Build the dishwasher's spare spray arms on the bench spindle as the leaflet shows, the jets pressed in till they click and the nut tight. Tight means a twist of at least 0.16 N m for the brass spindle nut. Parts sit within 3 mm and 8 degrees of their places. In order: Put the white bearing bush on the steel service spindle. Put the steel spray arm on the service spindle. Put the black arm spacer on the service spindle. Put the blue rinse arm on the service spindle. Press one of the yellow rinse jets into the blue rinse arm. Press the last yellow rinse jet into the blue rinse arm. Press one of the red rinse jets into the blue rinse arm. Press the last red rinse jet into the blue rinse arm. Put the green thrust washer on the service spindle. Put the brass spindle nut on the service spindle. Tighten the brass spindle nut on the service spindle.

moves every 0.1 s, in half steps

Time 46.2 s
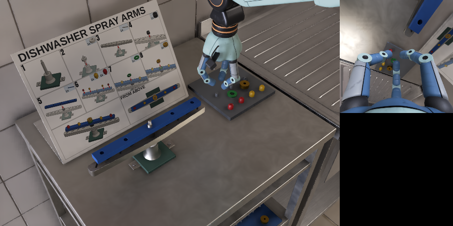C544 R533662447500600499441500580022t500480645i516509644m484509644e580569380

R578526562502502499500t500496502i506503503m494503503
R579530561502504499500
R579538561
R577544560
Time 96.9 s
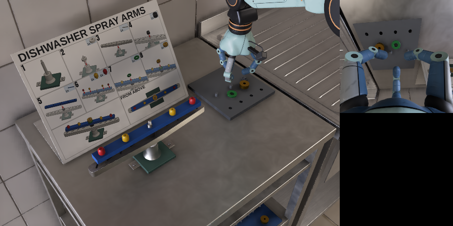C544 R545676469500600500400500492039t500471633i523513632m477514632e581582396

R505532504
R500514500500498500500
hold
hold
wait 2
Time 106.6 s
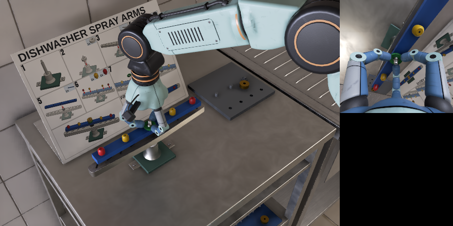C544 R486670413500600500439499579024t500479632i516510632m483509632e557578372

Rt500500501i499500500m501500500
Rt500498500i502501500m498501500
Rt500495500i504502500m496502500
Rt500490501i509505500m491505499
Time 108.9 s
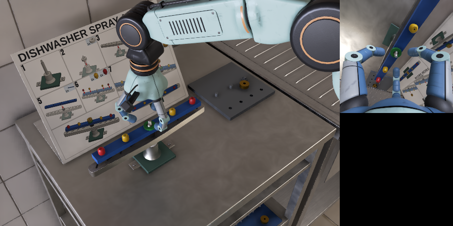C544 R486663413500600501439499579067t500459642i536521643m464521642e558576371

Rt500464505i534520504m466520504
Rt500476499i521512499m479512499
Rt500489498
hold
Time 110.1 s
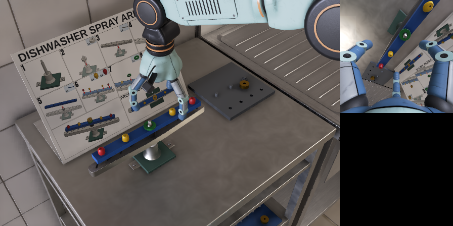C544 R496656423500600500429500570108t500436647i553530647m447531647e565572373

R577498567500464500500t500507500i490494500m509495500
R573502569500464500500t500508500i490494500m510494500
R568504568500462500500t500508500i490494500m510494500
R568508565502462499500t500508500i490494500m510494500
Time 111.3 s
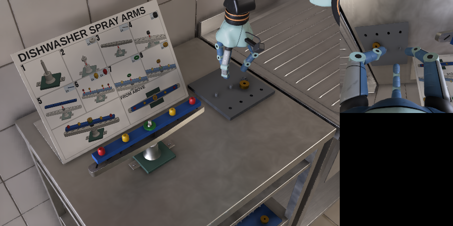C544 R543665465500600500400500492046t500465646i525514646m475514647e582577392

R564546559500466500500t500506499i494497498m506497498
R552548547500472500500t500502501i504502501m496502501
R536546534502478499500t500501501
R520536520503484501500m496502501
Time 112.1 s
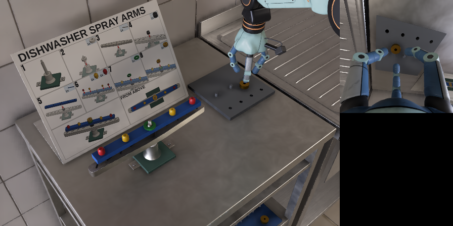C544 R555679477500600500406500465043t500470647i526515646m474515647e585585401

hold
hold
R500516500
R501534502
R502544503
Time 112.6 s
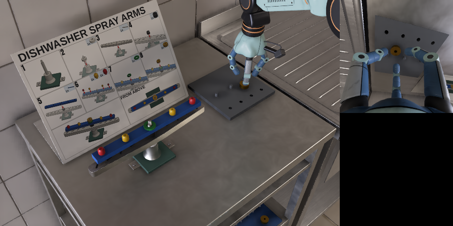C544 R555683477500600500406500465043t500470647i526515646m474515647e585587402

R502546503
R501538502
R499524498
R499510498
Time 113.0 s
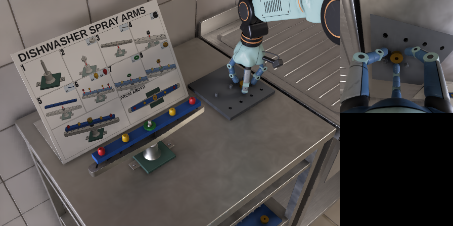C544 R556691477500600500406500465043t500470647i526515646m474515647e584590404

hold
Rt500500499
hold
Rt500506499i496498500m504498500
R502502499t500504500
Rt500504500m504498500
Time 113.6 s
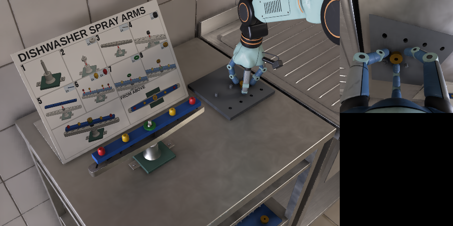C544 R556691477500600500406500465038t500474646i524514646m476514646e584590404

Rt500504500i496498500m504498500
Ri496498500m504498500
Rt500504500m504498500
Rt500504500i496498500m504498500
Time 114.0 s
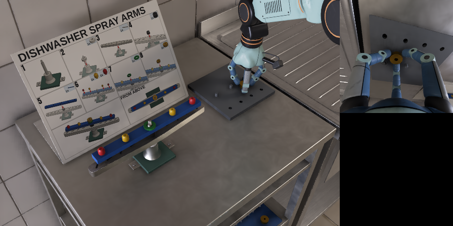C544 R556691477500600500406500465029t500478646i520511646m480512646e584590404

Rt500504500i496498500m504498500
R500502500t500499500m499500500
Rt500504499i495497498m505496498
Rt500513494i485491491m517490491
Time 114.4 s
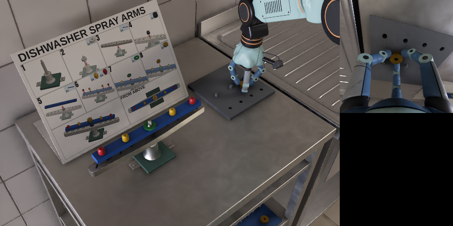C544 R556691477500600500406500465027t500479647i518510647m481511647e584590404

Rt500522489i476486484m527485483
Rt500523487i474485482m528484481
R500500500t500522488m527484482
R498490497
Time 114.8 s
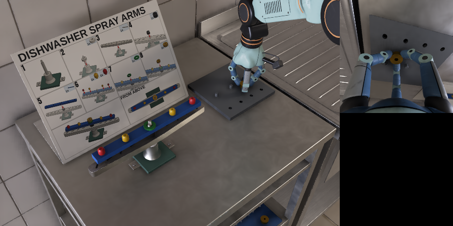C544 R556691477500600500406500465023t500481646i516510645m483510646e584590404

R495478492
R490470488500496500500
R483466485500488500500
R470460476498478501500
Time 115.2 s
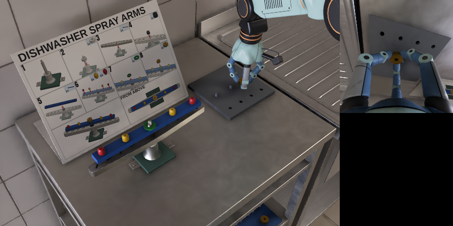C544 R553685475500600500408500462023t500481646i516510645m483510646e584586402

R460454467498470501500
R455456460500464500500
R454458458500462500500
R451462458500462500500
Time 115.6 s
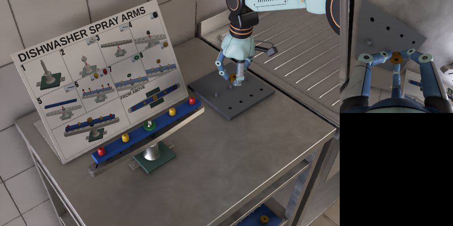C544 R544676467500600500420500439023t500481646i516510645m483510646e581580395

R450468459500462500500
R452472459500464500500
R457472459497464499500
R457472459497462499500
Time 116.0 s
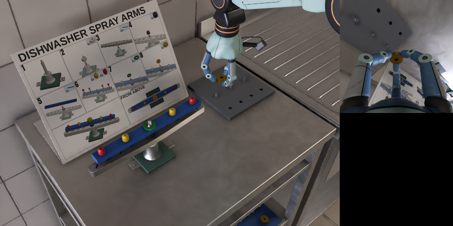C544 R534669457500600500441500419023t500481646i516510645m483510646e578576389

R458476460500462500500
R457476459500462500500
R456476457498464501500
R457476459498464501500
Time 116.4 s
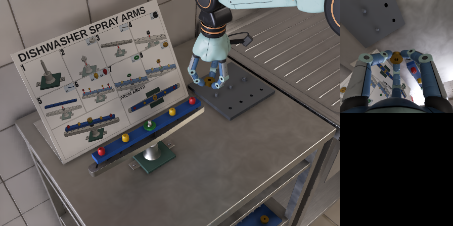C544 R524664448500600500466500406023t500481646i516510645m483510646e575573384

R454476458500462500500
R453478456500462500500
R453482456500464500500
R453484456498462501500
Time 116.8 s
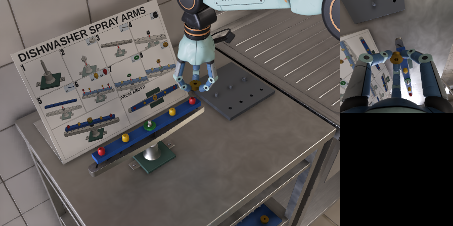C544 R514659439500600500494500400023t500481646i516510645m483510646e572572379

R453482456498462501500
R454482458500464500500
R452482459500464500500
R451488458498462501500
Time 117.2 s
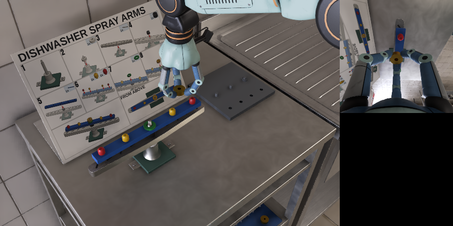C544 R503655430500600500523500403023t500481646i516510645m483510646e568572375

R451492453498462501500
R450494451500464500500
R449496450500464500500
R452506455501468502500
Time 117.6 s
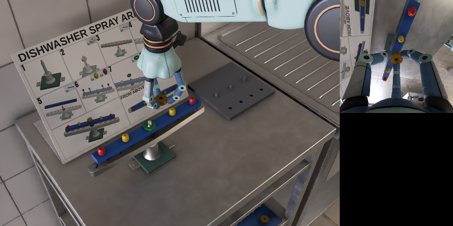C544 R492654419501600500549500413023t500481646i516510645m483510646e563573372

R459518462499472503500
R474522478498482501500
R487520491500490500500
R496512498
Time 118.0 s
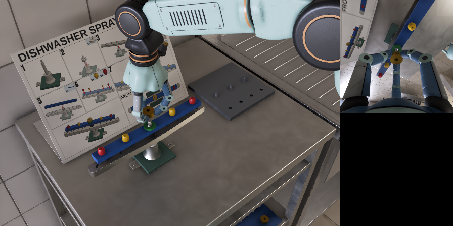C544 R486658414500600500562500421023t500481646i516510645m483510646e559575370

hold
Rm526483482
hold
hold
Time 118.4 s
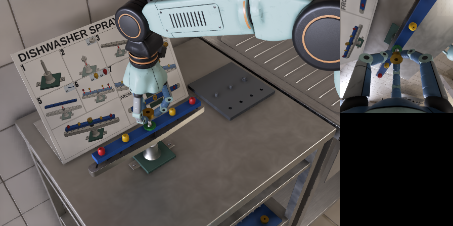C544 R486658414500600500562500421023t500481646i516510645m483510646e559575370

hold
hold
R501508502
R504516502
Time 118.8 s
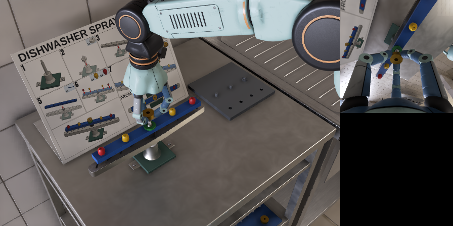C544 R486660414500600500562500421023t500481646i516510645m483510646e559576371

R504520502
R501518502
R500516500
R500512500
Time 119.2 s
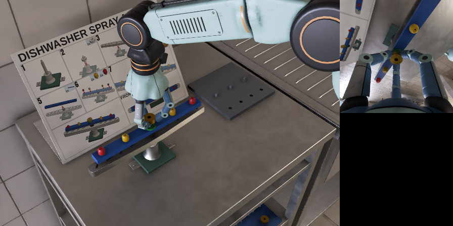C544 R486663414500600500562500421023t500481646i516510645m482510646e558576371

hold
R499502503
hold
hold
R501502502500514500500
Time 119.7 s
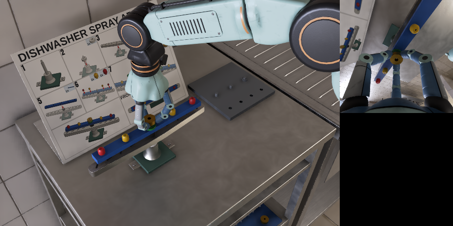C544 R486664414500600500561500421023t500481645i516510645m482510646e558577371

R501502502500532500500
R501502502500552500500
R501504502500568500500
R501504502500588500500
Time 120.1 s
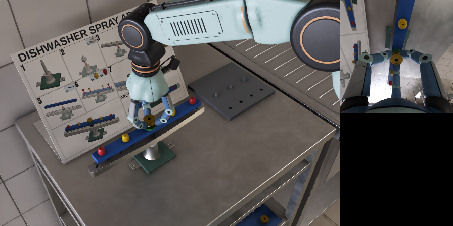C544 R487664414499600500522500402023t500482645i516510645m483510646e558576371

R503502501499602498500
R502504499499606498500
R502504499500608500500
R503504501500608500500
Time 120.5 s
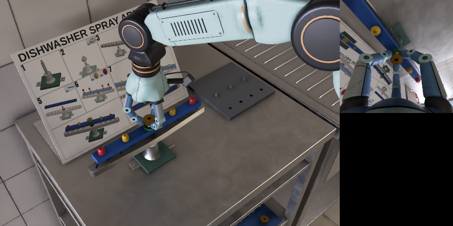C544 R487664413499600500445500416023t500481645i516510645m483510646e559576371

R502504499499608498500
R502504499499608498500
R502504499500608500500
R501504497500608500500
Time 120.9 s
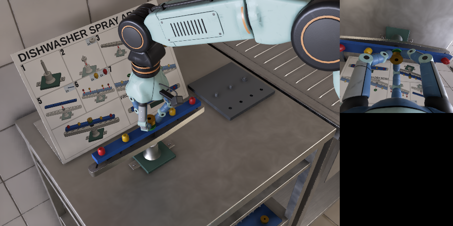C544 R487664413499600501402500482023t500482645i516510645m483511646e559576371

R502504499499608498500
R500504500497608499500
R500504500498608501500
R502504499500608500500
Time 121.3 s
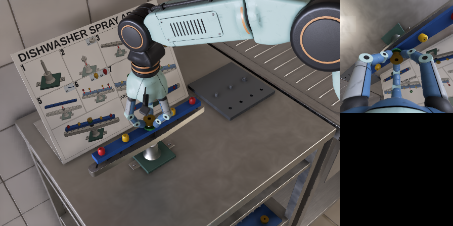C544 R486664413499600500419500558023t500482645i517510645m483511646e558576371

R502506499500608500500
R500506500500608500500
R500504500499608498500
R500504500499610498500
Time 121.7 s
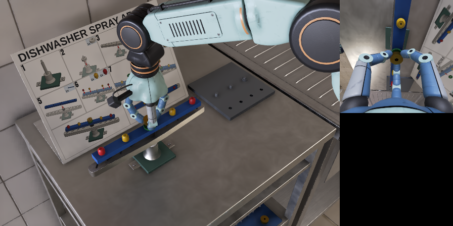C544 R486664413500600500486500599023t500481645i517509645m483511645e558576371

R500504500500610500500
R501504502500608500500
R501504502500608500500
R501504502500608500500
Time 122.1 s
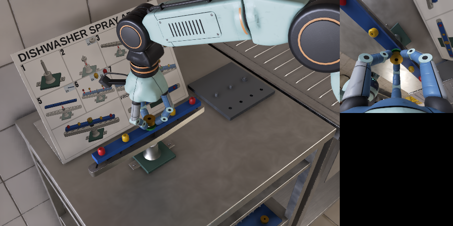C544 R486664413500600500562500578023t500481645i517509645m483510645e558577371

R501502502500608500500
R501502502500608500500
R503502501500608500500
R503502501500608500500
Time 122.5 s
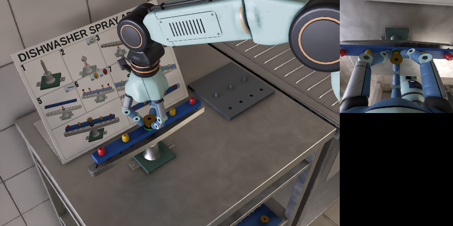C544 R486664414500600500600500508023t500481645i517509645m483510645e558577371

R503504501500600500500
R503504501500562500500i475486484
R501502502500522500500
hold
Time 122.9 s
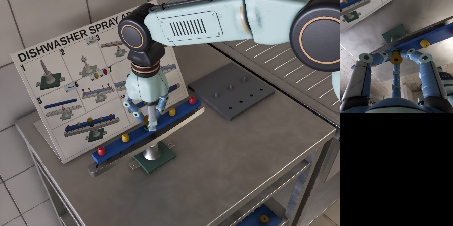C544 R486664414499600500596501470023t500481645i516509645m483510645e558576371

hold
R501504502501498497500t500516492i480489489m520486488
R501504502501496497500t500506498i493496497m507495497
R501502502500492500500t500499500i501500500m499501500
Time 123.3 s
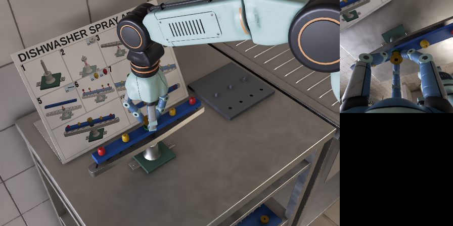C544 R486664414500600500596500472024t500480646i517510645m482510646e558577371

R501504502500488500500t500497500i503501500m498502500
R501504502500478500500t500495500i504502500m497503500
R500502500500464500500t500493500i507504500m495504500
R500500500500434500500t500493500i506504501m494504500
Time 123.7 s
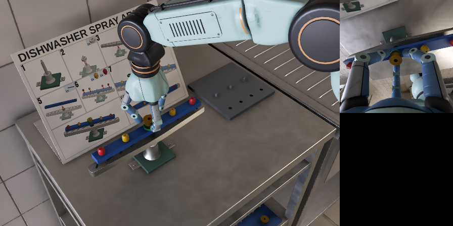C544 R486665414500600500600500495036t500474646i522512645m477514646e558577371

R500500500500408500500m496502500
R498500501500396500500t500498501
R498500501500394500500
R500500500500394500500m500499501
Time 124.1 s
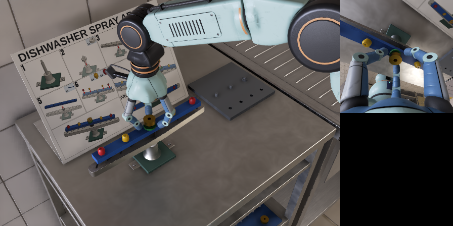C544 R486665414500600500575500566042t500471647i524514646m475515646e558577371

R502498499500394500500
R502498499500394500500
R500500500500394500500
R500500500500394500500
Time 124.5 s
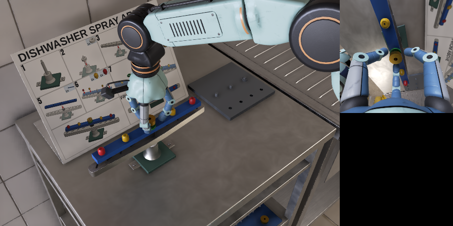C544 R486664414500600500503500600042t500471647i524514646m474514647e558577371

R499498498500396500500
R499498498500394500500
R500498500499394498500
R500500500499394498500
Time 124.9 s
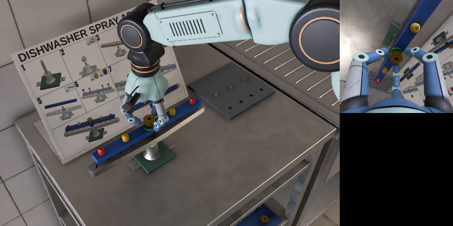C544 R486664414500600500431500572042t500471647i524514646m474514647e558577371

R498500501500394500500
R500500500500394500500
R500498500500394500500
R500500500500394500500
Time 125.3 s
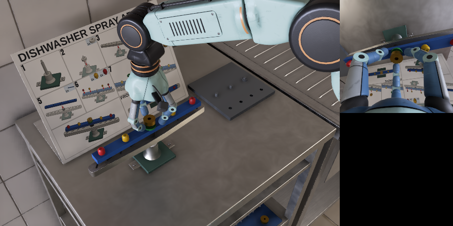C544 R486664414500600500400500500042t500471647i524514646m474514647e558577371

R502500499500394500500
R501498497500394500500
R499498498500396500500
R500500500500394500500
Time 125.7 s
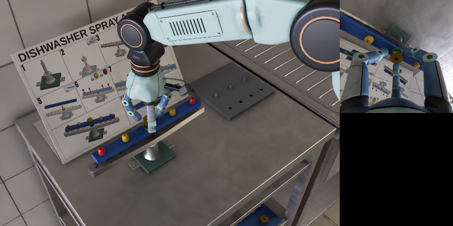C544 R486664413500600500431500428042t500471647i524514646m474514647e558576371

R500500500500394500500
R500500500500396500500
R500500500500394500500
R500498500500394500500
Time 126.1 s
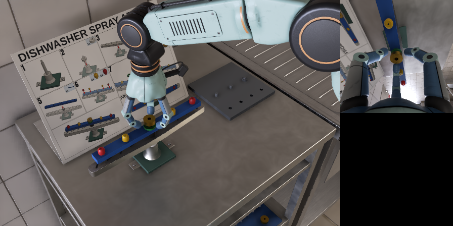C544 R486664413500600500504500400042t500471647i524514646m474514647e558576371

R503498501500394500500
R503500501500392500500
R500500500501400502500
R500500500501440502500
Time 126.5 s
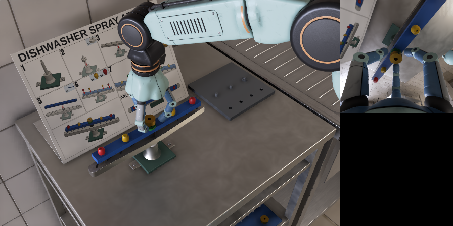C544 R487663414500600500570500429042t500471647i524514646m474514647e558576371

R500500500500480500500
R500500500
hold
Rt500507500i496497501m506497500
R500500500500502500500t500503499i498499500m504498499
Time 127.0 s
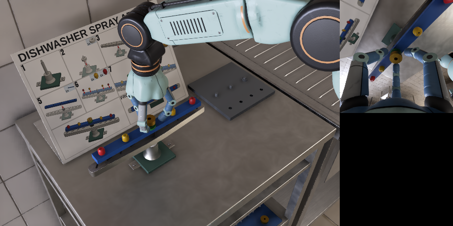C544 R487663413500600500573500432040t500472647i524514646m475514647e558576371

R500500500500504500500t500510496i488493495m513493494
R500500500500506500500t500505500i495497500m505497500
R500500500500510500500t500503501
R500500500500518500500t500501500i499499500m502499499
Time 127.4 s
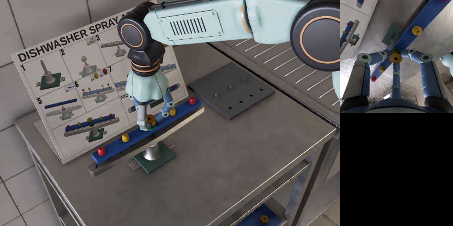C544 R487663413500600500570500428027t500478646i518510646m481511647e558576371

R500502500500530500500t500510495i487492492m514492492
R498502501500560500500t500518490i477487485m523486484
R498500501500590500500t500518490i477488485m523486485
R501500502500604500500t500516492i479489487m521486487
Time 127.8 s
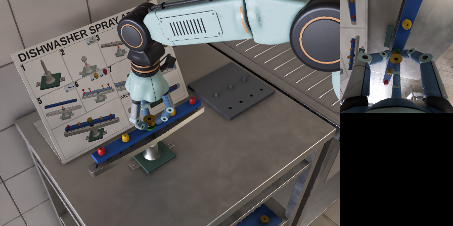C544 R486664413500600500533500405023t500480645i517509645m484511645e558576371

R501500502500608500500t500517491i476488484m523484484
R501500502500606500500
R501500502500608500500
R501498502500608500500
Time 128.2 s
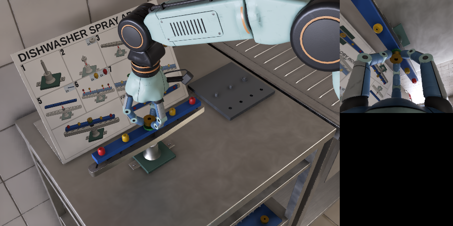C544 R487664413500600500453500412023t500480645i516509644m483510645e558576371

R500500500500606500500
R501500502500606500500
R503500501499608498500
R503500501499606498500
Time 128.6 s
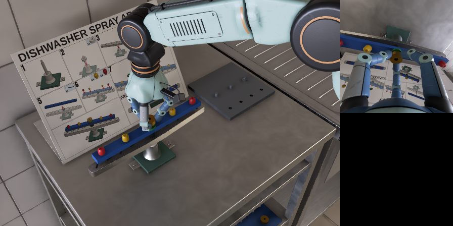C544 R486664413500600500404500473023t500480644i516509644m483510645e558576371

R503498501500606500500
R503498501500606500500
R503498501500606500500
R504498502500608500500
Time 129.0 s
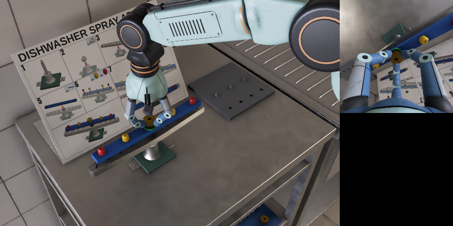C544 R486664413500600500414500551023t500480644i516509644m483510645e558576371

R504498502500608500500
R504498502500606500500
R503498501500606500500
R503500501500606500500i475489484
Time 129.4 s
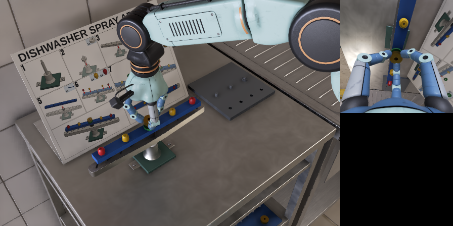C544 R486664413500600500477500597023t500480645i517509644m484510645e558576371

R503500501500608500500
R503498501500608500500
R503498501500608500500
R502500499500608500500
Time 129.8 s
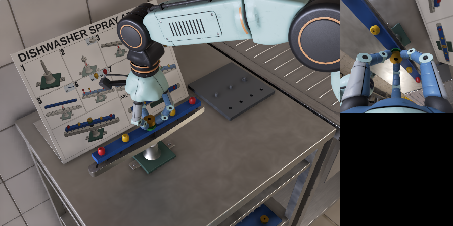C544 R486664414500600500556500583023t500480645i516509644m483510645e558577371

R502500499500606500500
R502498499500606500500
R502498499500606500500
R502498499500606500500
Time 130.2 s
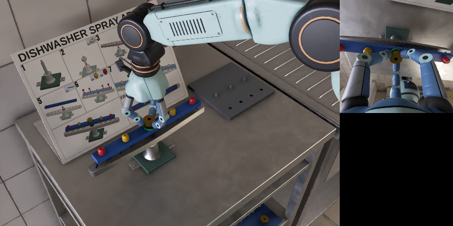C544 R487664414500600500599500517023t500480645i516509644m483510645e558576371

R502498499500600500500
R502498499500562500500
R500498500502522499500
Rt500516493i479491488m520486487
